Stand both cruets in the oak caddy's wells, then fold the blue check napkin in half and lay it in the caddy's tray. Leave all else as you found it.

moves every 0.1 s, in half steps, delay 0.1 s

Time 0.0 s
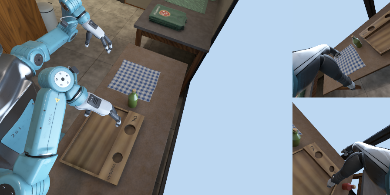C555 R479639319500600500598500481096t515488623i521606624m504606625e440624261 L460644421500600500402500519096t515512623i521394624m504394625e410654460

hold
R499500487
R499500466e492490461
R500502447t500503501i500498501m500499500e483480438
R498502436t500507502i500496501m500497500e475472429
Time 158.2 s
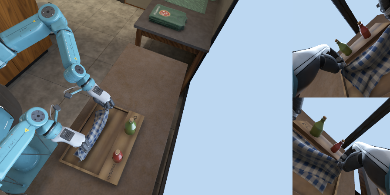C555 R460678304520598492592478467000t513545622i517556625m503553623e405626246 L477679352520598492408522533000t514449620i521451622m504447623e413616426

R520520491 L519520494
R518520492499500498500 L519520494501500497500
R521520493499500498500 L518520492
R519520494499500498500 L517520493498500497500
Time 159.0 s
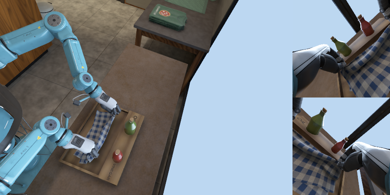C555 R469687301522597492591476467000t513545622i517556625m503553623e406632247 L486688349523597491409524533000t514449620i521451622m504447623e419621421

R517520493499500498500 L516518496
R515520494 L515518494
R516518496 L515516494
R515516494 L513516495
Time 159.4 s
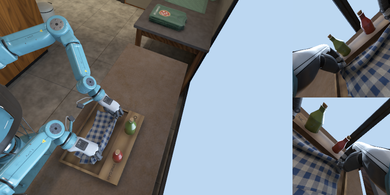C555 R472691299523597491591475467000t513545622i517556624m503553623e406635247 L489692348523597491409525533000t514449620i521451622m504447623e421623418

R511516496e502502503 L511514496
R511514496 L510512497
R511512499 L510512497
R510512497 L510512497
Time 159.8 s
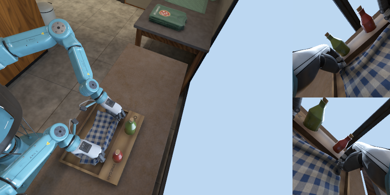C555 R475694298523597491591475467000t513545622i517556624m503553623e406636248 L492695347523597491409525533000t514449620i521451622m504447623e423625416

R507512496 L508510498
hold
L502502499
hold
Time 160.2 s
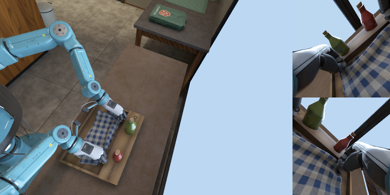C555 R477697298523597491591475467000t513545622i517556624m503553623e407638248 L493697346524597491409525533000t514449620i521451622m504447623e423627415

Li499511495
hold
R501498502 L498498501
R498488501501500502500 L497490502501500502500
R495478503 L495480503m500507497
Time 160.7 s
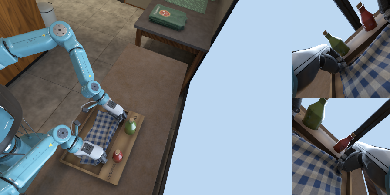C555 R477696298523597491591475467000t513545622i517556624m503553623e407638248 L493696346523597491409525533000t514448620i522453622m504447623e424627415

R490472503502500503500 L492472502501500502500
R489468504500500504500 L489468504502500503500
R486464503500500504500 L487464505503500505500
R484462504502500503500 L485462506t504484491
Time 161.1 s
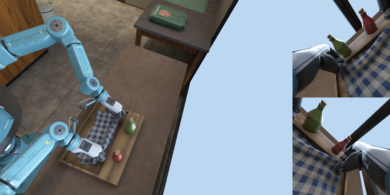C555 R474690299521597492592477467000t513545622i517556625m503553623e406635247 L491690347521597492409523533000t514448620i521454622m503448623e422622416

R481462506501500506500 L484460504500500504500
R480460509501500506500e496470500 L481462506501500506500
R475460509501500506500 L478460510504500507500e484476512
R474460510502500508500 L475460509504500507500
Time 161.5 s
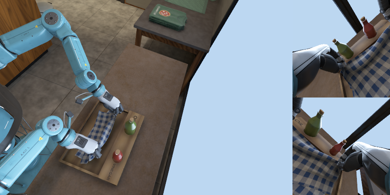C555 R470681300518598493592481467000t513545622i517556625m503553623e405630247 L487682349518598493408519533000t514448620i521454622m503448623e419616418

R471460510502500508500 L471460510502500508500
R468460512502500508500 L469460511502500508500
R463460512502502508500 L466460513502500508500
R463460512502502508500 L463462512502500508500
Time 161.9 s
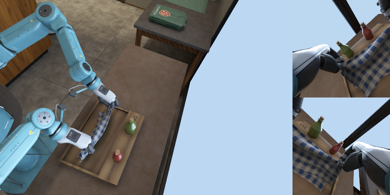C555 R463673303512599495593487466000t513545622i517556625m503553623e404625246 L481673351513599495407514534000t514448620i521454622m503448623e414611421

R464462514504500507500 L464462514502500508500
R464460514503500505500e492472502 L462462515503500505500
R461460513500500504500 L461464513503500505500
R460462514500500504500 L460466514
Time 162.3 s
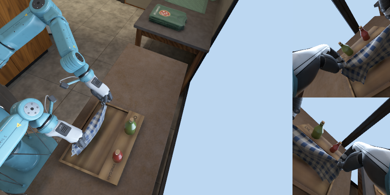C555 R455664305508600497594491466000t513545622i517556625m503553623e403620246 L473665354509600497406509534000t514448620i521454622m503448623e409606425

R461472516 L460474514502500503500
R462478517500500504500 L460480514501500506500e477502525
R459486517501500506500 L458490515501500506500
R458496515503500505500 L459496517502500503500
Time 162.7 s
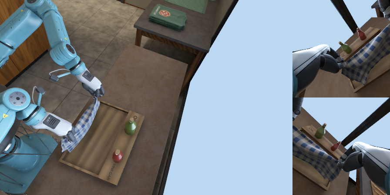C555 R446658309505600498594494466000t513545622i517556625m503553623e402615247 L464660357505600498406506534000t514448620i521454622m503448623e404605430

R460500514502500503500e497488506 L462498515502500503500
R461500513500500504500e491476505 L463498512501500506500
R464500514500500504500e489470509 L466500513
R468500512500500504500 L468502512502500503500
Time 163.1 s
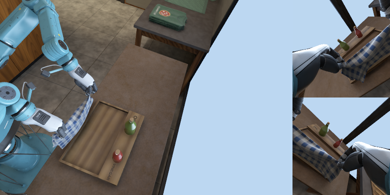C555 R437658312503600499594497466000t513545622i517556625m503553623e401612248 L455660360502600499406503534000t514448620i521454622m503448623e399606435

R469498511502500503500 L469500511502500503500
R473500509502500503500 L473500509
R484502504 L485502506
hold
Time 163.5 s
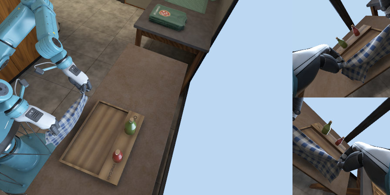C555 R431658314500600500594500466000t513545622i517556625m503553623e400610250 L449660362501600499406501534000t514448620i521454622m503448623e396607438

hold
hold
hold
hold
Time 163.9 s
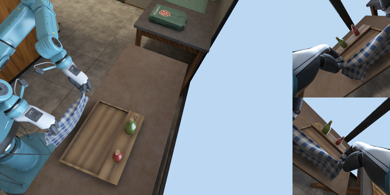C555 R431658314500600500594500466000t513545622i517556625m503553623e400610250 L449660363501600500406501534000t514448620i521454622m503448623e396608438

hold
hold
hold
hold
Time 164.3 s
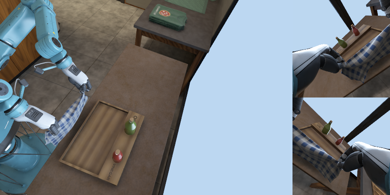C555 R431658314500600500594500466000t513545622i517556625m503553623e400610250 L449660363501600500406501534000t514448620i521454622m503448623e396607438

hold
hold
hold
hold
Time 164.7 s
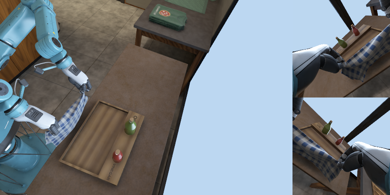C555 R431658314500600500594500466000t513545622i517556625m503553623e400610250 L449660363501600500406501534000t514448620i521454622m503448623e396607438

hold
hold
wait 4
R500506500 L502506499
R503514501 L502514499
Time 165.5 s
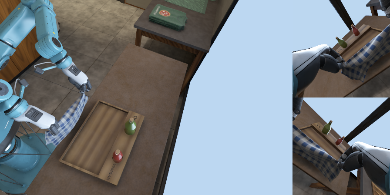C555 R431658314500600500594500466000t513545622i517556625m503553623e400610250 L449660363501600499406501534000t514448620i521454622m503448623e396607438

R504520500 L503520498
R504522500 L505522497
R506524499499500498500 L505524497
R508524498e502504499 L506524499499500498500
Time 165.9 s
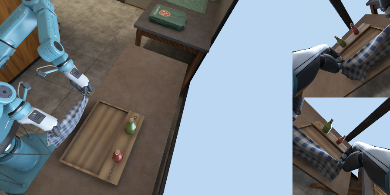C555 R432663314500600500594500466000t513545622i517556625m503553623e401612250 L450664362501600500406501534000t514448620i521454622m503448623e397608438

R508526498 L508524498
R509526495 L510526497499500498500
R511526496501500497500 L511526496
R513526495 L511526496499500498500
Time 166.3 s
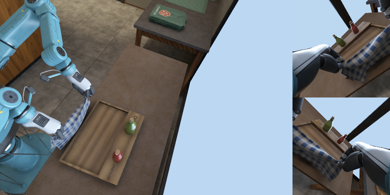C555 R434668313501600499594499466000t513545622i517556625m503553623e402614250 L452670361502600499406502534000t514448620i521454622m503448623e399609437

R515528494498500497500 L513526495498500497500
R517528493498500497500 L516526496498500497500
R519526494500500496500 L519526494500500496500
R524526493500500496500 L523526492499500494500
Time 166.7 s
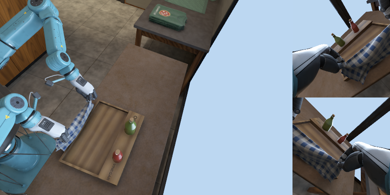C555 R438674312504600498594496466000t513545622i517556625m503553623e403617249 L455675360504600498406504534000t514448620i521454622m503448623e401611436

R525526491497500495500 L525526491
R525526491497500495500 L526524492497500495500
R525526491499500494500 L526522492497500495500
R527524491499500494500 L525522491499500494500
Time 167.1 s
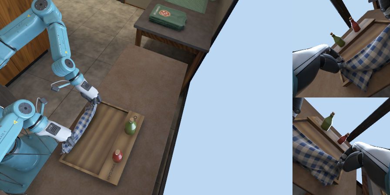C555 R443680310507600497594492466000t513545622i517556625m503553623e404621249 L460681358507600497406508534000t514448620i521454622m503448623e405613433

R527524491498500492500 L526522490498500492500
R526524490498500492500e502508499 L528522489498500492500
R528524489498500492500 L528520489496500493500
R529522490498500492500 L529518490496500493500
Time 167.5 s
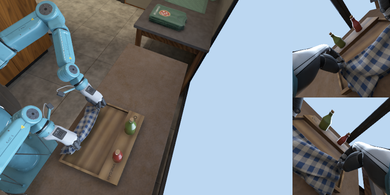C555 R449685308513599495593487466000t513545622i517556624m503553623e405623248 L466685356512599496407513534000t514448620i521454622m503448623e410615430

R529520490498500492500 L529518490498500492500
R531518489498500492500 L531518489498500492500
R532516488498500492500 L531516489497500490500
R532514488498500492500 L528514489497500490500
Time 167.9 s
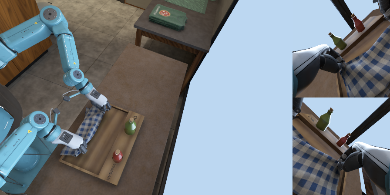C555 R456689305518598494592481466000t513545622i517556624m503553623e405626249 L473689354517598493408518534000t514448620i521454622m503448623e413618427

R531514489496500493500 L529512490497500490500
R530514488496500493500 L531512489498500492500
R531512489498500492500e502504503 L531510489496500493500
R531510489498500492500 L531510489496500493500
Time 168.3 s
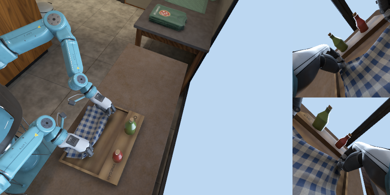C555 R463692303523597491591475467000t513545622i517556624m503553623e406629249 L480692351523597492409525533000t514448620i521454622m503448623e417621425

R531508489498500492500 L529508490498500492500
R528508489498500492500 L527506491498500492500
R526506490498500492500 L525506491498500492500
R525506491499500494500 L525506491498500492500
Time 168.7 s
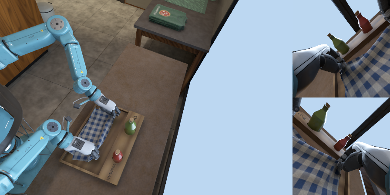C555 R469694300528595489590470467000t513545622i517556624m503553623e406631250 L486693349528595490410530533000t514448620i521454622m503448623e419625422

R525506491499500494500 L523506492497500495500
R523506492499500494500 L523504492497500495500
R521504493497500495500 L521504493497500495500
R519504494497500495500 L519504494499500494500
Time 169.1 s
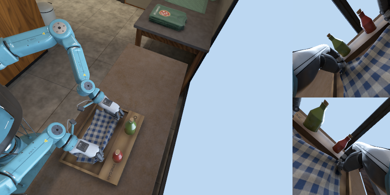C555 R475695298532594488588466468000t513545622i517556624m503553623e407633250 L491694347532594488412535532000t514448620i521454622m503448623e421627420

R519504494e500500504 L518504495e508500486
R515502494501500497500 L515502494498500497500
R510500497501500497500 L510500497
hold
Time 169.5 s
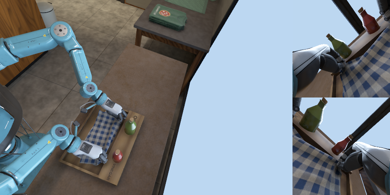C555 R478696297535593488587463468000t513545622i517556624m503553623e407633251 L495695346535593487413537532000t514448620i521454622m503448623e423628417

R500500500
hold
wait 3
R498500501t505522490i503482493m501495498 L498500501t504485492
R495500503t504513494i503487495m501498499 L494498501t503494497i499503498m501503499
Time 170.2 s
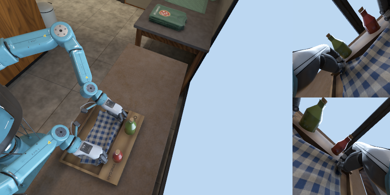C555 R478696297535593488587463468000t513545622i517556624m503553623e407634251 L495695346535593487413538532000t514448620i521454622m503448623e423629417

R492498502t502494500i503501499m501507501 L492498502t502512503i500491502m501493501
R490498503t500491502i500502501m500505502 L492498502t501515504i500490503m501495502
R492498502t500484502i500509501m500511502 L495498503t501523505i501485503m500489502
R495498503t500482502i500513501m500511501 L495496503t502524504i501485502m500488501
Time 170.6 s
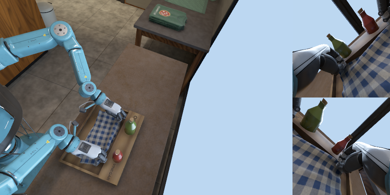C555 R477695298535593488587463468004t515539623i521557625m504558625e407633251 L493695346535593487413538532000t513456622i521447624m504443625e422629418

R498494501t500488501i500509500 L497494502t501514501i500488501
R500490500t500495500 L498490501t500506500
R500484500m500501500 L500484500
R499476498t500499500i500501500m500501500 L500476500t500501500i499498500
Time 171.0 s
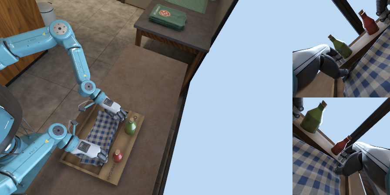C555 R476694298535593488587463468028t515526624i521568625m504568625e407633250 L493693347535593487413538532027t515474624i522433625m504432625e422628419

R497470499499500503500 L498470501501500502500t500501500m500499500
R494470501500500504500t500498500i500502500m500502500 L495470503502500503500t500502500i500498500m500498500
R492478498503500505500e494480494 L493480508503500505500
R488490491503500505500t500498500i500503500m500502500 L492490514502500508500t500503500i500497500m500497500
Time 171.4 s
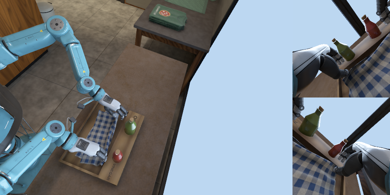C555 R475688298533594488588465468030t515524624i521569625m504569625e406630249 L492687347534593487412536532029t515475624i521431625m504431625e421623419

R484496488501500506500t500498500 L492496518502500508500i500498500m500498500
R481498488502500508500t500498500i500502500m500502500 L491498521502500508500t500503500i500498500m500498500
R481496488503500510500t500498500i500502500m500502500 L490498522503500510500i500498500m500498500
R479500487503500510500t500498500i500502500m500502500 L485498522505500509500t500503500i500498500m500498500
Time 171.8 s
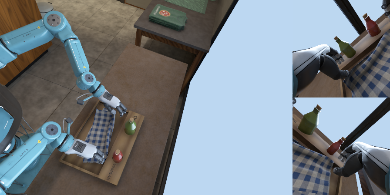C555 R472687295528595490590470467035t515522624i521572625m504571625e405627246 L490686351528595489410530532035t515478624i521428625m504428625e418619421

R479504487503500510500t500498500i500502500m500502500 L485504522505500509500
R480508489503500510500t500497500i500502500m500502500 L485508522503500510500t500502500i500498500m500498500
R481510490503500510500t500498500 L487510521503500510500m500499500
R482512492502500508500t500498500m500502500 L487512517502500508500t500501500m500499500
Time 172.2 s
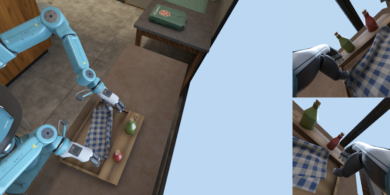C555 R467688293522597492591477467039t515520624i521574625m504574625e403626242 L486687356522597492409523533039t515480624i521426625m504426625e416616423

R484512493502500508500i500501500m500501500 L487514514501500506500t500501500i500499500
R488512495 L489512513503500505500
R492508498502500503500
L499502503
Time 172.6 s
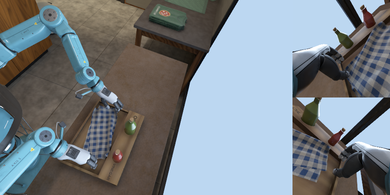C555 R464690292517598493592481467042t515519624i521575625m504575625e402627239 L484690359518598494408519534041t515481624i521425625m504425625e415616424

hold
hold
R500502507 L506496499499496498500t500503500i500498500m500497500
R498502513 L514494497497494495500
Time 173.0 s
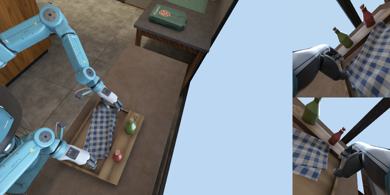C555 R463691292517598494593482467042t515519624i521575625m504575625e402627239 L484690359518598494408519533041t515481624i521425625m504425625e415616424

R497502515 L520494495498492492500t500506500i500495500m500494500
R497504518e505496518 L523494496498490492500t500502500i500498500m500498500
R495506519 L526494492497490490500t500507500i500493500m500494500
R497508518 L527498494497488490500t500502500i500498500m500498500
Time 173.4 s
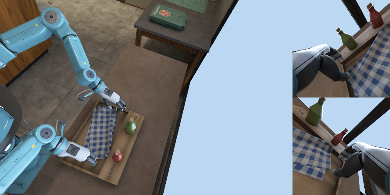C555 R463691295517598494593482467042t515519624i521575625m504575625e403627241 L489688358523597493407524527050t515486624i521421625m504420625e416617423

R498510517 L527500494498488488500t501507500i500493500m500493500
R497510515 L527504494499488489500t501502500i500499500m500498500
R497512515 L526506492499488489500t500507500i500493500m500494500
R498514513 L524508493499490489500t500502500i500498500m500499500
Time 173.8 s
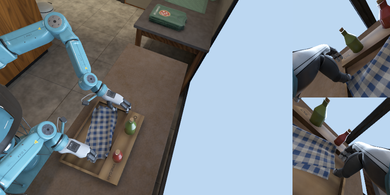C555 R462693299517598494593482467042t515519624i521575625m504575625e405629245 L495689357531595494407532518060t515491624i521416626m504415625e419620420

R498514508 L519512496498492492500t500507500i500493500m500493500
R498512508 L515512498499492494500t500509500i500491500m500491500
R500508504 L508506498
L503502498499498498500
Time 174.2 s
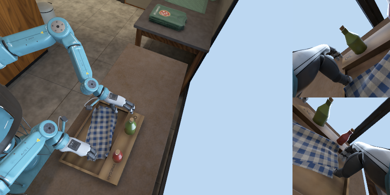C555 R462696301517598494593482467042t515519624i521575625m504575625e405630247 L499691356537593495408537512077t515499624i521407626m504407625e422624417

L500498500499500498500
hold
hold
R500504500 L499508498
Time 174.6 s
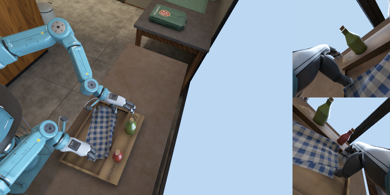C555 R462696301517598494593482467042t515519624i521575625m504575625e406631247 L499691356537593495408538512083t515502624i521404626m504404625e422624417

R499510498 L498514497
R500512500 L496518498
R500510500 L497516499
R500508500 L497514499
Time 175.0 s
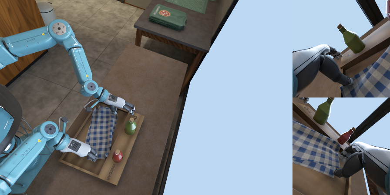C555 R462698301517598494593482467042t515519624i521575625m504575625e406632247 L498694356537593495408538512083t515502624i521404626m504404625e422626417

R499508498 L500512500
R500506500 L500510500
R500504500 L500508500
R498506501
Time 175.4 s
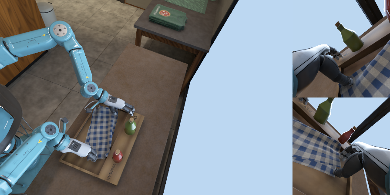C555 R462699301517598494593482467042t515519624i521575625m504575625e406633247 L498696356537593495408538512083t515502624i521404626m504404625e423627416

L502504499
R494504501 L506504499
R491504501 L509504495
R489504501t500497500 L509504492t501500500
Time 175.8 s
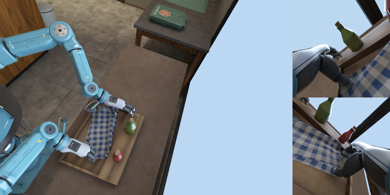C555 R461699301517598494593482467040t515521624i521575625m504575625e406633247 L499696355537593495408537512083t514502624i521404626m504404625e423627416

R489504501 L509504492
R488504502t500496501e501494502 L510504494
R489504501t500495501 L510504494
R492504502 Lt502500501
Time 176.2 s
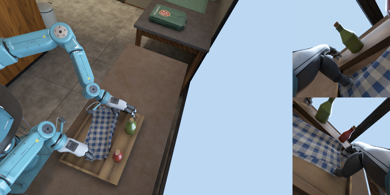C555 R459699301517598494592482466040t515521624i521575625m504575625e406632247 L501696354537593495408537512084t514503624i521404626m504404625e424628414

R496504500t500494501 Lt502499501
L502504499
Rt500494501
Lt502499500
R496506500 L504504495
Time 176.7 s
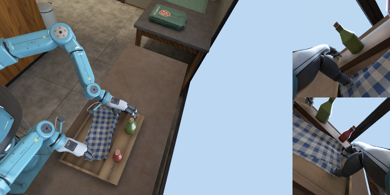C555 R458699302517598494592482466041t515519625i521575625m504575625e406632247 L501696354537593495408537512084t515503625i521404626m504404625e424628414

R489506501 L508504493t502499500
R487506501t499494500 L509504492
R485506502 L510504494
R483506503 L510504494
